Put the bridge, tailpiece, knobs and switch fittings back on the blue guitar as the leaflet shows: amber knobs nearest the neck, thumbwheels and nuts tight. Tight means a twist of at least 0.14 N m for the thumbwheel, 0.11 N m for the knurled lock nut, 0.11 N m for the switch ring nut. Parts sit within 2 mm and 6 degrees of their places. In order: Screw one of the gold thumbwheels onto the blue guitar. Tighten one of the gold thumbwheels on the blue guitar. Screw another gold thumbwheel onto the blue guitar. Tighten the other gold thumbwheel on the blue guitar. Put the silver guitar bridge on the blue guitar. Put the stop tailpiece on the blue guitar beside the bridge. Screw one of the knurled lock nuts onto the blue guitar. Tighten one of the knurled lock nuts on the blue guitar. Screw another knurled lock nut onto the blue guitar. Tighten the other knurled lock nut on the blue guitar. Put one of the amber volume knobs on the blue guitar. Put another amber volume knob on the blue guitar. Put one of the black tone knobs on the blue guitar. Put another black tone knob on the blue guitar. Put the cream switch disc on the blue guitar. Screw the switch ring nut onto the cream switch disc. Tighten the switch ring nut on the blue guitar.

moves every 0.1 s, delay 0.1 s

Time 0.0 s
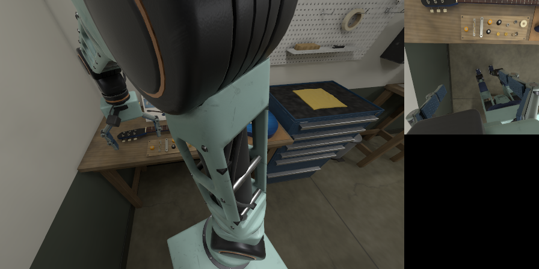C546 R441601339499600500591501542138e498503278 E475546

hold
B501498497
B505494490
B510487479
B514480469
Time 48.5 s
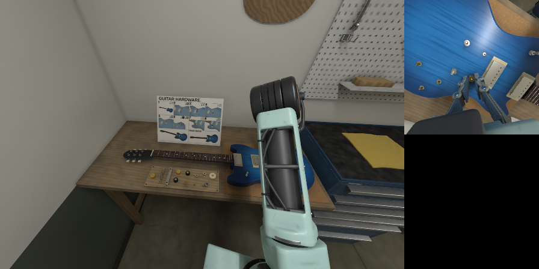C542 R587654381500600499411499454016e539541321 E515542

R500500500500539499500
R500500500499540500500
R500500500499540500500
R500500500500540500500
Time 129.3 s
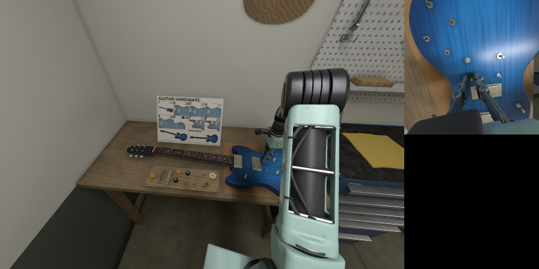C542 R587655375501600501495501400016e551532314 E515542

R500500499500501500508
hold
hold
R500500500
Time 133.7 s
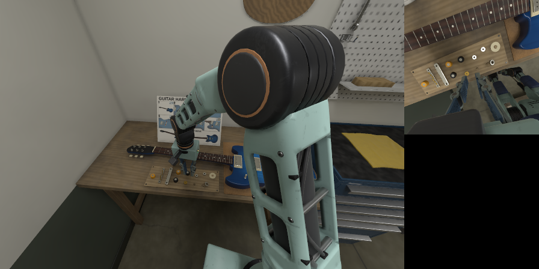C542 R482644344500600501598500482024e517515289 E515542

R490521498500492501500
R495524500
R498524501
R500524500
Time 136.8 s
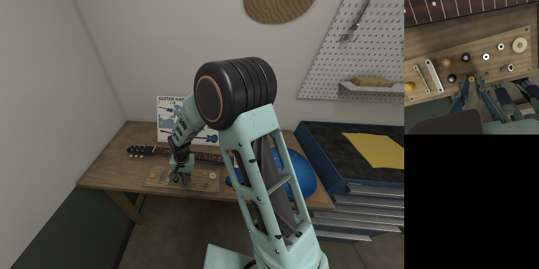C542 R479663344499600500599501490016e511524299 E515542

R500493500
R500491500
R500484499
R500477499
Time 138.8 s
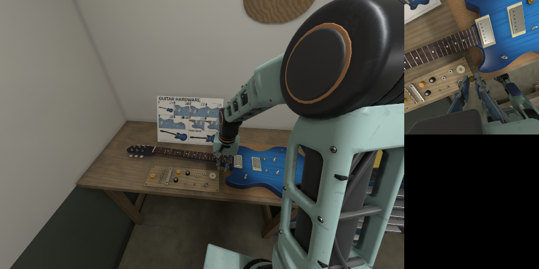C542 R528640350499600501597501474016e536510285 E515542

R547499506500503499500
R546499505500504499500
R542500504500504499500
R542500503500504499500
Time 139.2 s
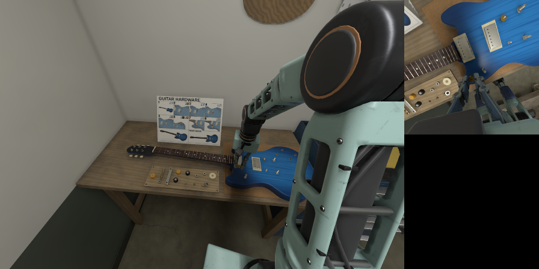C542 R548639352499600501595501469016e542511287 E515542

R541500503500503500500
R541500503500503500500
R539501504501503499500
R535503505500503499500
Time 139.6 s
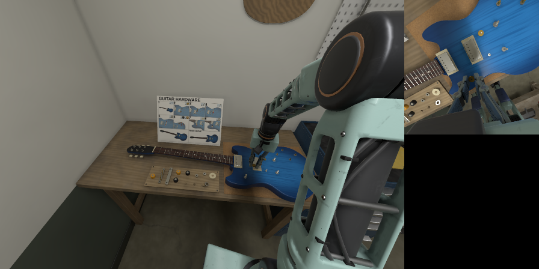C542 R566639353499600501593501464016e548513289 E515542

R532504506500503500500
R529505505500503500500
R524510504
R518516503501502499500
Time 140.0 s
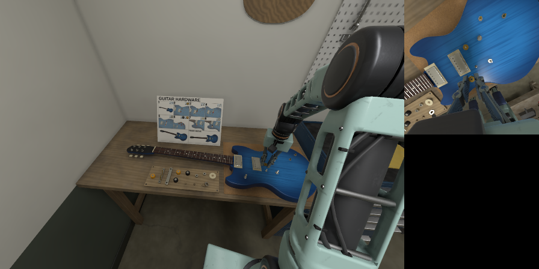C542 R580641355499600501592501460016e554516294 E515542

R510520502
R502520500
R499512499
R499504500
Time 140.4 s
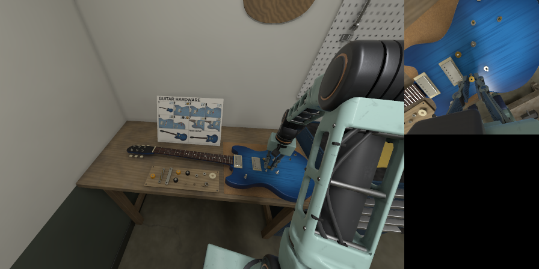C542 R583650356500600501591500459016e556519298 E515542

hold
hold
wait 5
R500502500500500501500
R500503500
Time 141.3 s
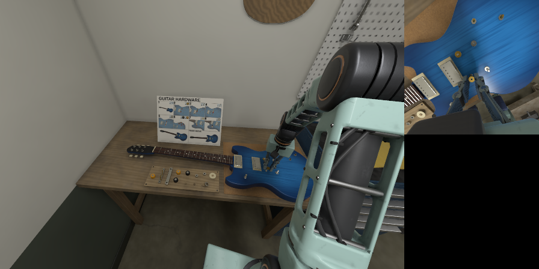C542 R583650356500600501591500459016e556520298 E515542

R500504500499499501500
R500504500
hold
hold
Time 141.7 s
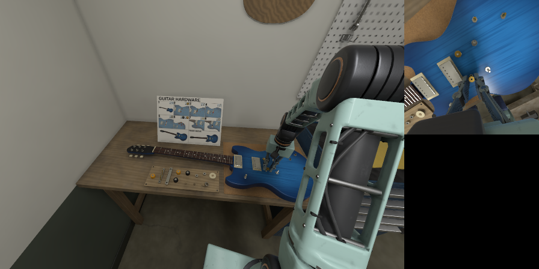C542 R583652356499600500591501460016e557520299 E515542

R500500500
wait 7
R500500501
R499501501
R499501501
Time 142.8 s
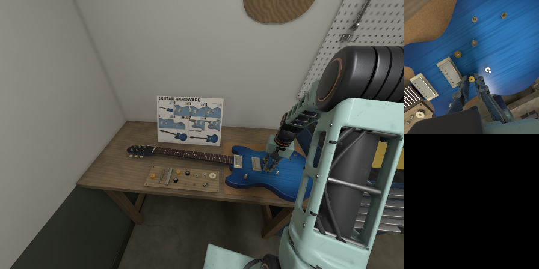C542 R583652356499600500591501460016e557521299 E515542

R500501501
R500501501
hold
R499501501
R499502500
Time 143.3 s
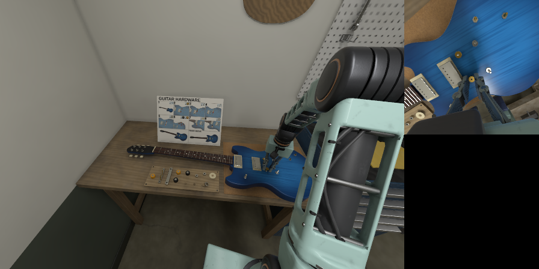C542 R583652356499600500591501459016e557521300 E515542

hold
R500502500
R500502500
hold
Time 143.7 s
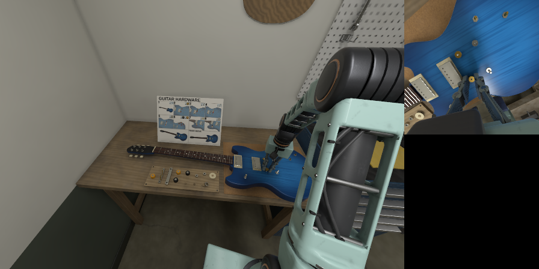C542 R583653356499600500591501460016e557521300 E515542

R500501501
hold
R500501500
hold
R499501500
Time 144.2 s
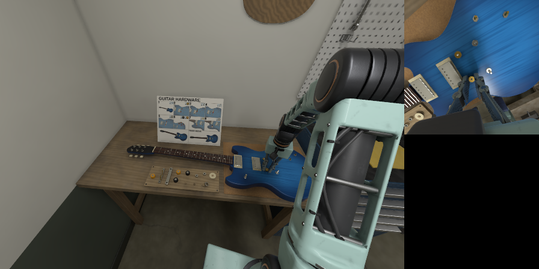C542 R583653356499600500591501460016e557521300 E515542

R499501500
R499502500
hold
R499502500
hold
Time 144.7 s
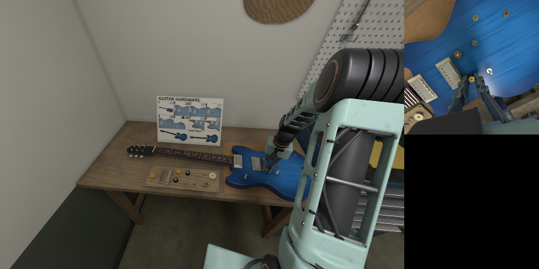C542 R583654356499600500591501460016e557522301 E515542

R499502500
hold
R500500500
R499500500
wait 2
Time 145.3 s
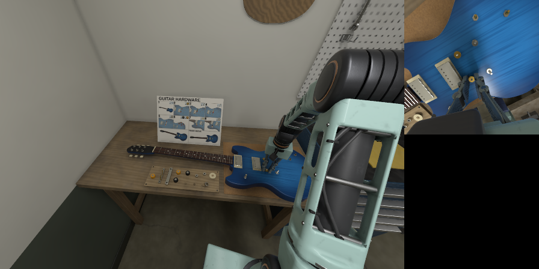C542 R583654356499600500591501460016e557522301 E515542

hold
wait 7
R499500501500508500500
R499501501500518500500
R500501501500530500500
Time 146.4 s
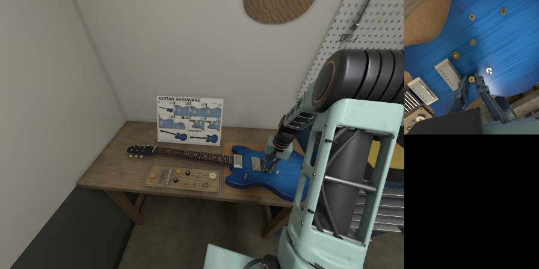C542 R583655356499600501586501448016e556522301 E515542

R500501501500541500500
R500501501500547500500
R500501501500549500500
R500501501500548499500
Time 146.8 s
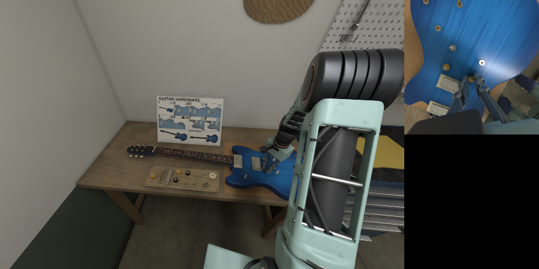C542 R583655357499600501536501407016e551523304 E515542

R500501501499548499500
R500501501500548500500
R500501501500549500500
R500500501500549499500
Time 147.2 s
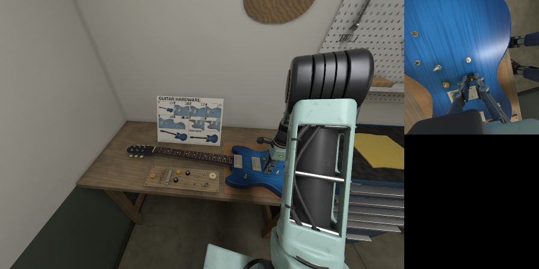C542 R583655357500600500466500406016e545524306 E515542

R500500500499549499500
R500500500500548500500
R500500500500548500500
R499500500499547500500
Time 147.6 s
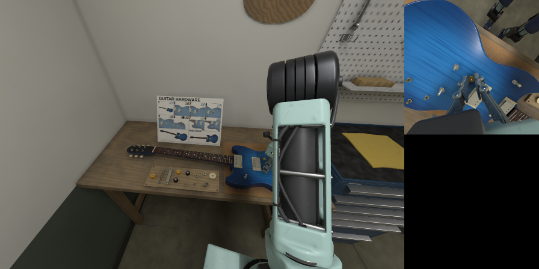C542 R583655357500600500412500452016e538526309 E515542

R499500500499545499500
R499500500500534499500
R499500500500524500500
R499500500500512500500
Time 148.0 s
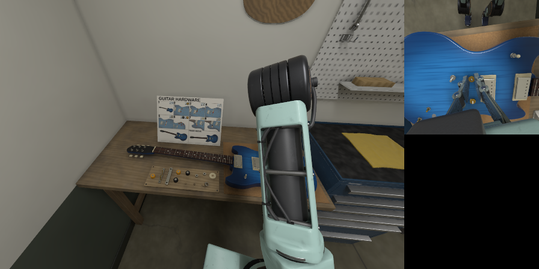C542 R584655357500600499400500504016e533529311 E515542

hold
hold
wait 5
R499500500500500501514
R499500500500500501506
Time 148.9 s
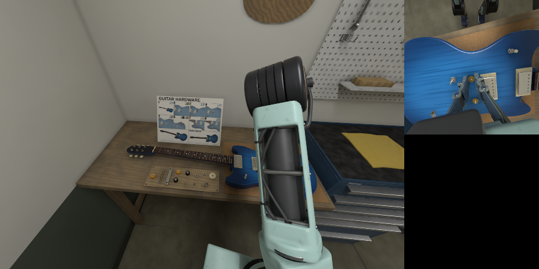C542 R584655357501600499400501507016e533529311 E515542

hold
hold
R500501500500498500500
R500500500500492500500
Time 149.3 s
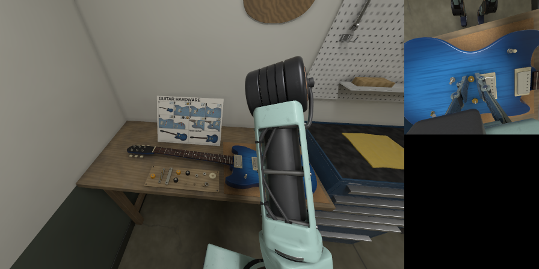C542 R583654357500600499400500507022e533529311 E515542

R500500499500484500500
R501500499500470500500
R501500499500456500500
R500500500500450500500
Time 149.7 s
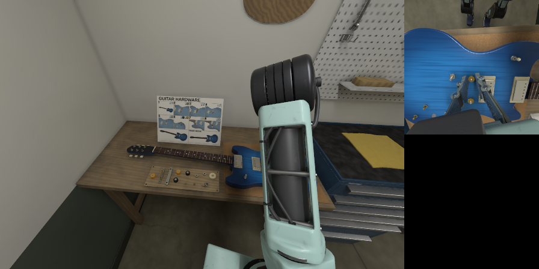C542 R584654357500600499404500473022e537527309 E515542

R500500500500449500500
R500500501500448500500
R500500501501448500500
R500500500501449501500
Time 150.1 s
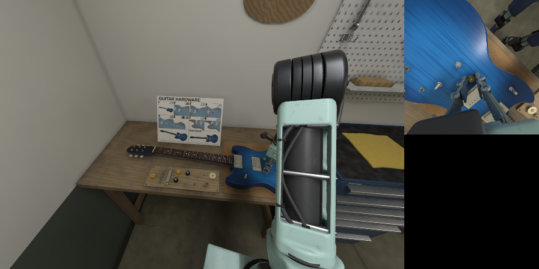C542 R583654357501600500451500413022e544524306 E515542

R501500500500448501500
R501500500500448500500
R500500500501449500500
R499499500501449500500
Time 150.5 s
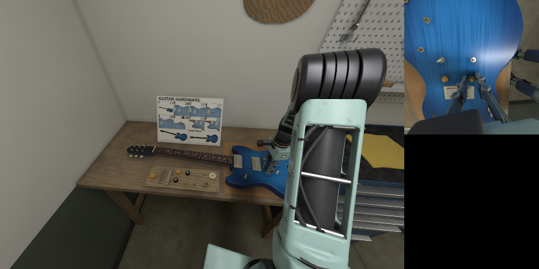C542 R583655356500600500527500404022e551522303 E515542

R500499500500449500500
R500499500500448500500
R500500500500449501500
R500500500500449501500
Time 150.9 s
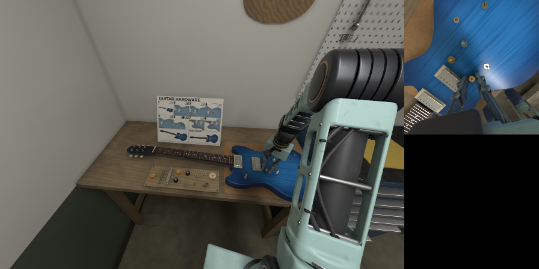C542 R583654356499600501587501450022e557521300 E515542

R500500500500448500500
R500500500500448500500
R500500500500449500500
R500501500500448500500
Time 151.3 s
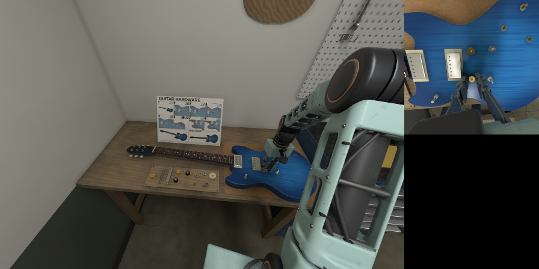C542 R583654356499600500597501525022e564522298 E515542

R500501500500447501500
R499500500500448501500
R500500500501449500500
R500500500501448500500
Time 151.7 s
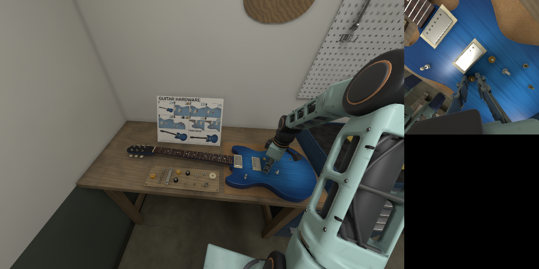C542 R583654356499600499550502587022e570522295 E515542

R500500500500448501500
R501500500500449501500
R501500500501449500500
R500500500501448500500
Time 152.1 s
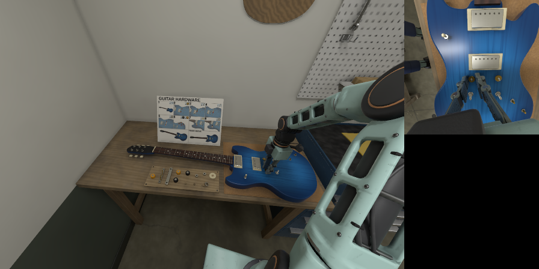C542 R584654356499600499475501597022e578524292 E515542

R499500500500450500500
R500501500500461500500
R500502500500474500500
R500502500500487500500
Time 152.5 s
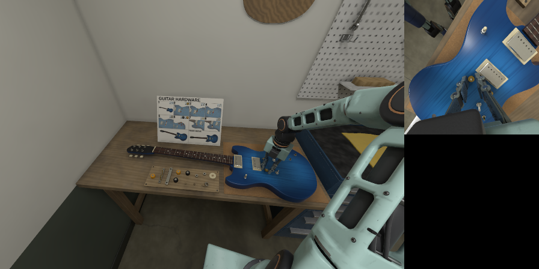C542 R584654357500600499421501562022e583526290 E515542

hold
hold
R500502499500501501490
hold
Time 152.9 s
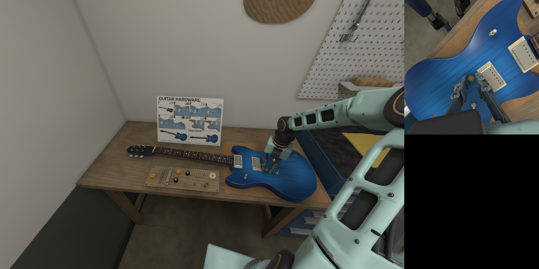C542 R584654357500600499417501555022e584527290 E515542

hold
hold
hold
R499501500500500500494
